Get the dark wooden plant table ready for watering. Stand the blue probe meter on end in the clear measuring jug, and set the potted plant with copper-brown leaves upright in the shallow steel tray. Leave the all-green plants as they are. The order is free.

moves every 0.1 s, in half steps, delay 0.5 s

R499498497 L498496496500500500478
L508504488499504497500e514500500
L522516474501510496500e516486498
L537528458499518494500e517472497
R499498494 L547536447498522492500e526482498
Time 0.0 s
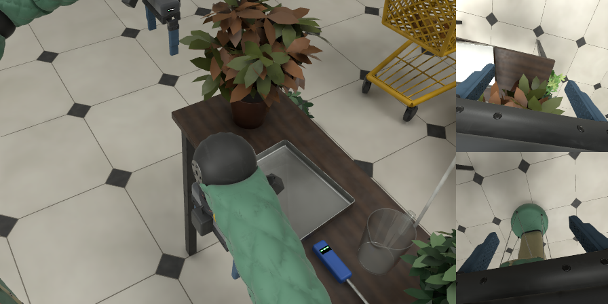C549 R504683351499600501551501414110e543659236 L465678495499600500447500585110e353678512

L554544440498526489500e540506500
L557552435498530489500e547520502
L560556434498532489500e552522501
L561554432496532488500e555526500
L561554430496530488500e559524498
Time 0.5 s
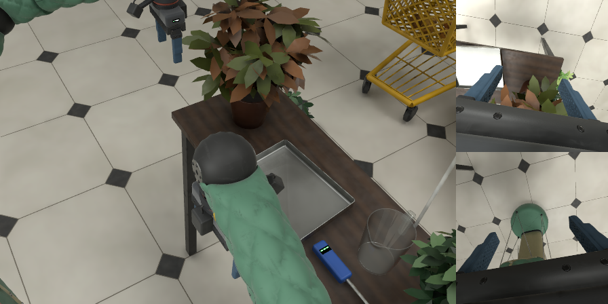C549 R504683351499600500551501414110e543659236 L471683489503600499456502590088e354675511

L561554430496530488500
L561556430496532488500
L563556429497532486500
L567558431499532487500
L568554437498530489500e574550489
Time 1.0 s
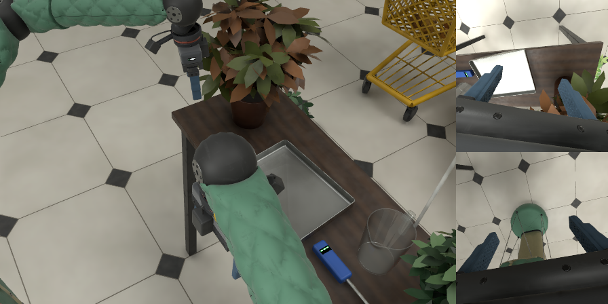C549 R504683351499600500552501414110e543659237 L487698473512599494483508598088e364678511

L570550441496530488500e574548486
L575550444496532488500
L578550446497532486500
L581550446497532486500
L579548449496530488500
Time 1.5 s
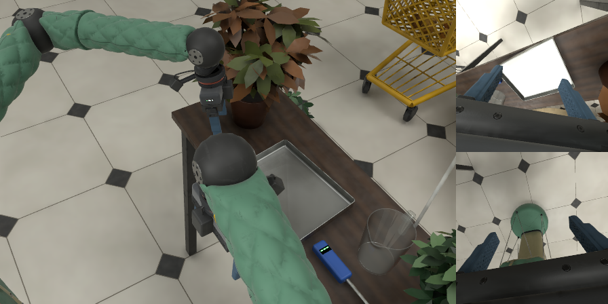C549 R504683351499600501551501414110e543659236 L505714455519597487513510599088e379686510

L579550449498530489500e581538467
L582550448499532487500e581534465
L582544448497530486500
L579544449496530488500
L578548451497532486500
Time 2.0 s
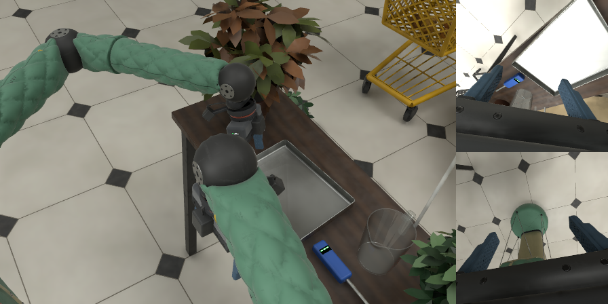C549 R504683350499600501551501414110e543659236 L526728441524594477542511590088e398697505

L575550451497530486500
L574548453497528486500e576540447
L568550454498526489500
L560550456498524492500
L545550460498518492500
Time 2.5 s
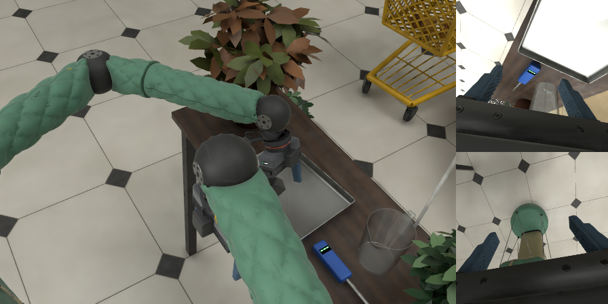C549 R504683350499600501551501414110e543659236 L549742427526591467567507573088e418706496

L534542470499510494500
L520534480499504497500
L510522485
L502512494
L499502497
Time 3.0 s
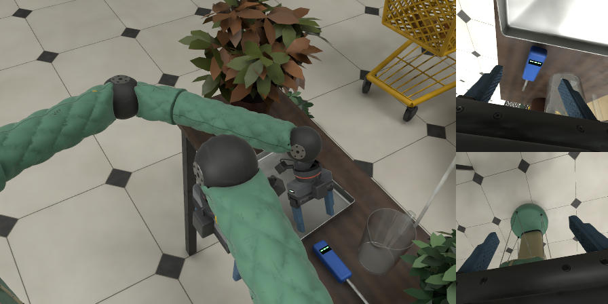C549 R505683350499600501551501414110e543659236 L568757414524588458584502554088e435717484

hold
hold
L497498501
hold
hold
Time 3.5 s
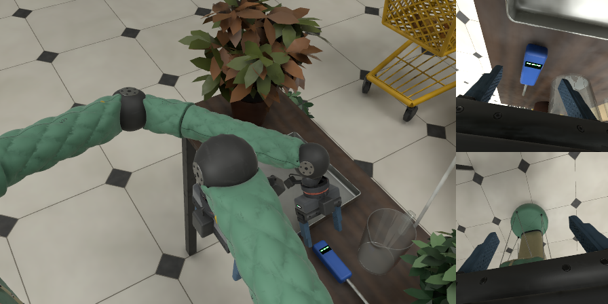C549 R504683350499600501551501414110e543659237 L572765409525587457586501551088e440722478

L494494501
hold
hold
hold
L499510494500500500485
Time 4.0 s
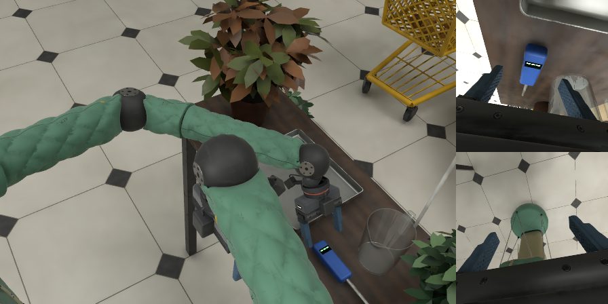C549 R504683350499600501551501414110e543659237 L573765409525587457586501552088e440722478

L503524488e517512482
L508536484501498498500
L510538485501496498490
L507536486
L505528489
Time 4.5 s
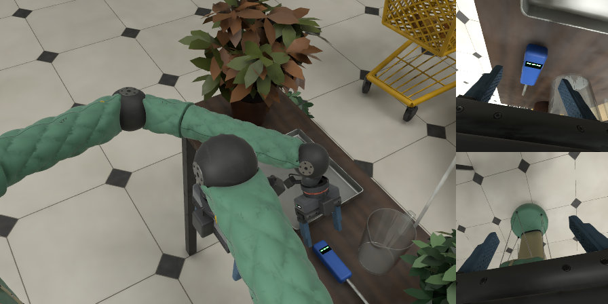C549 R504683350499600501551501414110e543659237 L572765409525587457586501552088e440722478

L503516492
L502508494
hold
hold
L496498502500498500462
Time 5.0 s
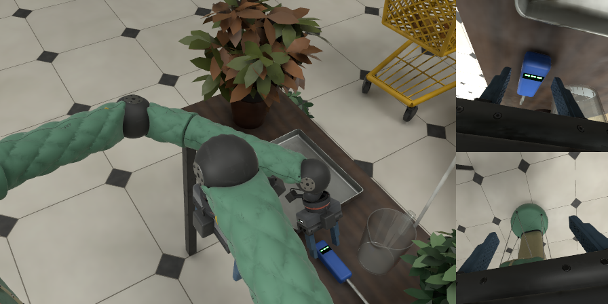C549 R505683350499600501551501414110e543659237 L575775405526587458585500553064e442726475

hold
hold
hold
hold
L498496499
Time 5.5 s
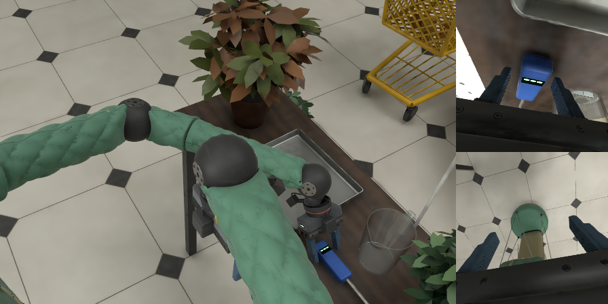C549 R504683350499600501551501414110e543659237 L576777404526587458585500553064e443728474

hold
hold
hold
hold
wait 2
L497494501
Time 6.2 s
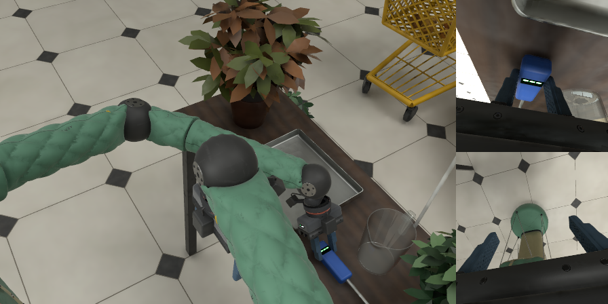C549 R504683350499600501551501414110e543659237 L576777404526587458584500554039e443728474

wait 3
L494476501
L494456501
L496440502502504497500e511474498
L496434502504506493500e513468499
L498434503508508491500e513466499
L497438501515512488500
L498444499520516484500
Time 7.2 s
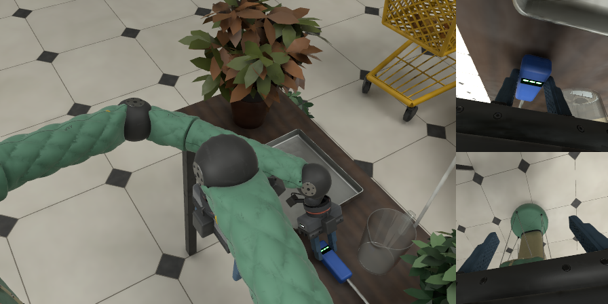C549 R505683350499600501551501414110e543659237 L575776404526587458584500554039e443727474

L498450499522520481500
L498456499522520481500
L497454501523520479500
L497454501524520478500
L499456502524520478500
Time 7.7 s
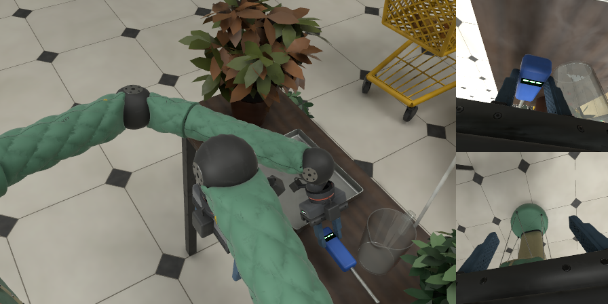C549 R504683350499600501551501414110e543659237 L575760405529588463587492548039e443717477

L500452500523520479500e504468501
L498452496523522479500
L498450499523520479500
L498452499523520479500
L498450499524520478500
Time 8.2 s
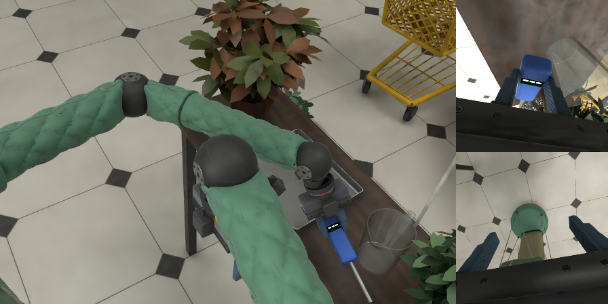C549 R504683350499600501551501414110e543659237 L576748404540589476590467527039e443709479

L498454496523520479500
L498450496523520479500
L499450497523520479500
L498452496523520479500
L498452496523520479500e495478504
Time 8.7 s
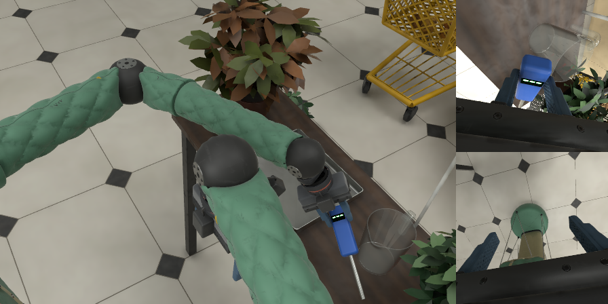C549 R504683350499600501551501414110e543659237 L576736404553584486585447500039e442699481

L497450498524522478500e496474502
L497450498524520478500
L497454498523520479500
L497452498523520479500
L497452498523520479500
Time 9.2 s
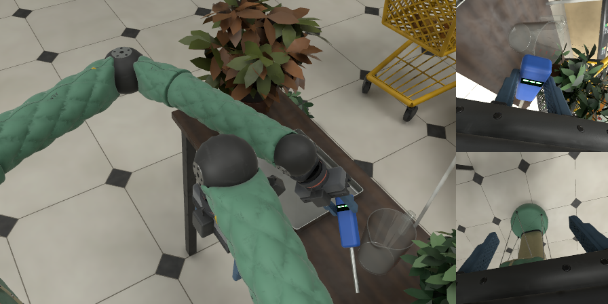C549 R504683350499600501551501414110e543659237 L576724402566575492571435472039e439692483

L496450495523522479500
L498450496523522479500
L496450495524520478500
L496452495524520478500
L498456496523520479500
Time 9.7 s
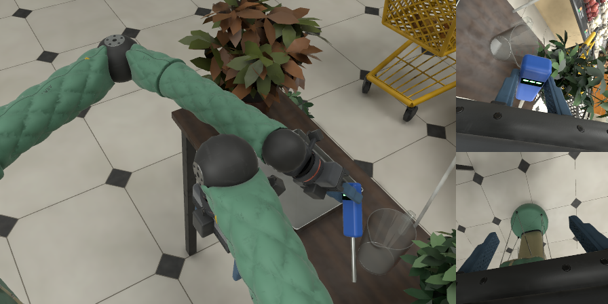C549 R504683350499600501551501414110e543659237 L576712401578562494549433445039e436685485

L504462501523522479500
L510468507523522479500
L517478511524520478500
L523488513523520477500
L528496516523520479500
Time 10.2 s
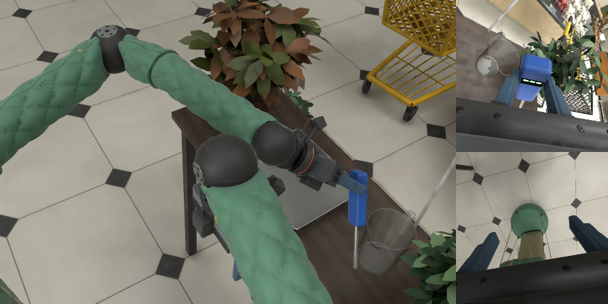C549 R504683350499600501551501414110e543659237 L576700400587548490524441423039e432680487

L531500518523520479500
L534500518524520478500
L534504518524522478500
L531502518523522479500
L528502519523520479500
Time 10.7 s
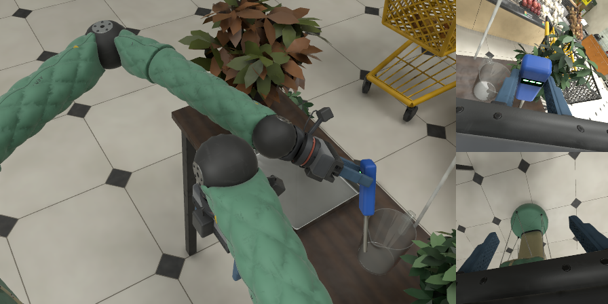C549 R504683350499600501551501414110e543659237 L580693401593533482498457410039e430679489

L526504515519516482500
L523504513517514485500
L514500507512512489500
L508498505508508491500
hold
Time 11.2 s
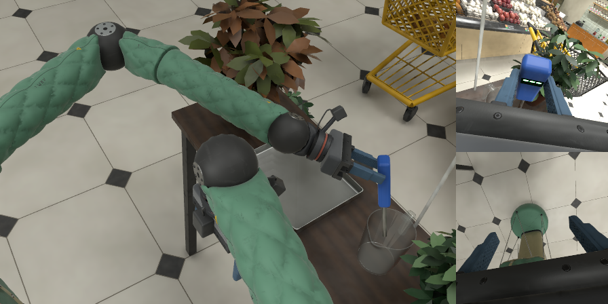C549 R505683350499600501551501414110e543659237 L589695405593522471475479405039e431679488

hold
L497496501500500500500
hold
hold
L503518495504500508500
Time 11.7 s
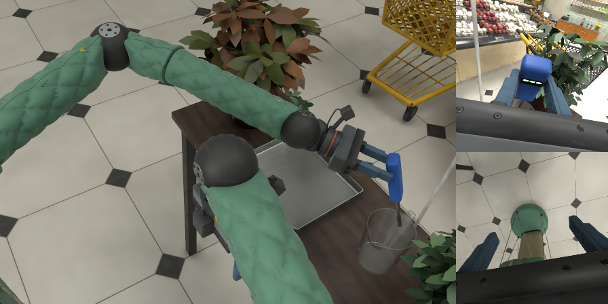C549 R505683350499600501551501414110e543659237 L596696409591514461461499408039e433679487

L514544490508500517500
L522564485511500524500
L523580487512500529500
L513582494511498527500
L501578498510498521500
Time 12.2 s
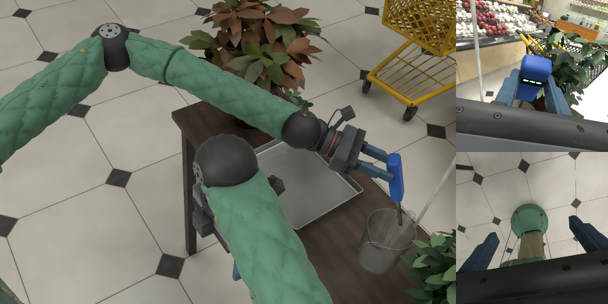C549 R504683350499600501551501414110e543659236 L596697409591514461460499408039e433679486

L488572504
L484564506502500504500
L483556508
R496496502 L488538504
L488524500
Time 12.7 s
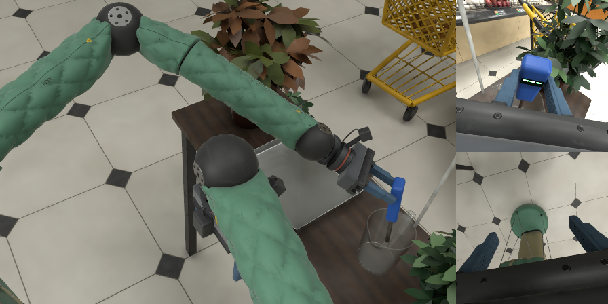C549 R505683350499600501552501414110e543659237 L602715405586535462460499408039e443655472

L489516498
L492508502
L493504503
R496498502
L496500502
